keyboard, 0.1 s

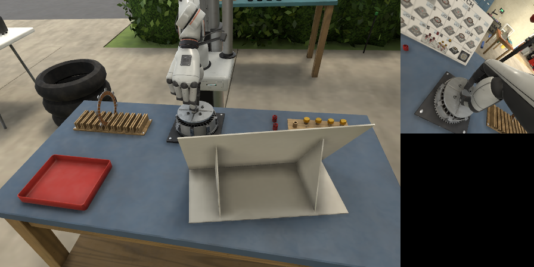R -56 532 801, 0 100 1, -20 1 -98, 8, tips 22 46 176, 22 86 178, 10 64 89, -14 60 80, -31 59 73. Base. Camera 636, -4 64 77, 100 7 0

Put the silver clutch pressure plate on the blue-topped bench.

> r2 x8
